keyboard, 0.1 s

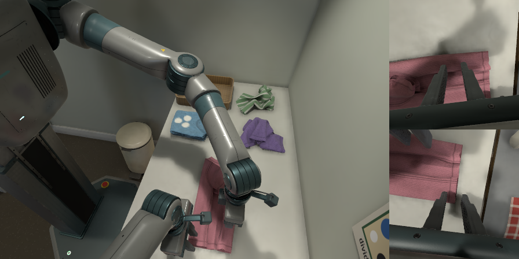R -15 723 203, 23 97 3, -19 7 -98, 30. L 104 714 266, 0 100 0, -19 0 -98, 30. Base. Camera 772, -1 74 67, 100 1 0

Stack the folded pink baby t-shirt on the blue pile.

R> d1 w7 B 0 -6 0.1
